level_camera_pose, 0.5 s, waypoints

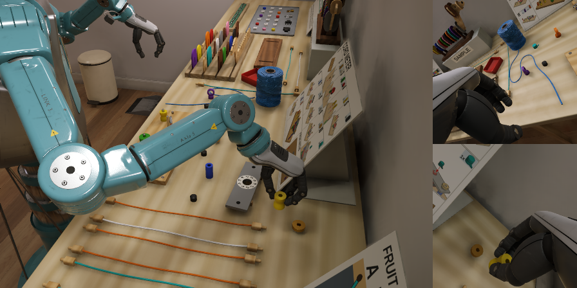R 129 530 542, 1 100 0, 97 -1 -23, 12, tips 16 32 124, 21 56 125, 3 62 126. L -236 480 1187, 0 100 0, -98 0 -19, 32, tips 15 -23 124, 22 -70 125, 4 -71 125. Base. Camera 643, -1 59 81, 100 1 0
R532632386501600500597499477012t500500500i500500500m500500500 L441620547500600500402500481032t500500500i500500500m500500500 B500500500

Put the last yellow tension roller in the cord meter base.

R519632406500600500599500490001t500507498i499498500m501494498
